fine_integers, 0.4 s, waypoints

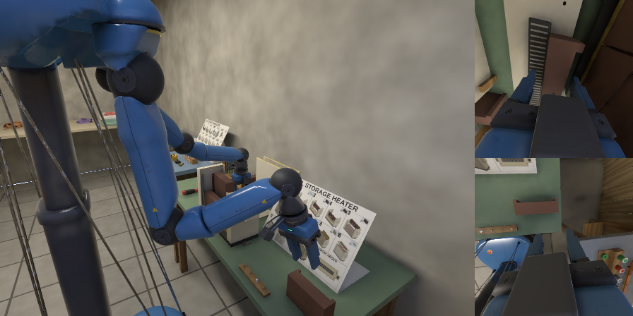R 408 -438 248, 25 -16 -96, 13 -97 20, 47. L 617 220 90, 0 0 -100, -100 -4 0, 70. Base. Camera -23 -804 708, 49 81 -32, 86 -51 0
40795,-43842,24801,29293,2217,3486,4681,61696,21973,8965,22592,-21794,-50,6980,0,0,0

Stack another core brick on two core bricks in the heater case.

40811,-43832,24787,29293,2218,3480,4681,61660,22006,8952,22597,-21797,-41,3070,13,-2,0
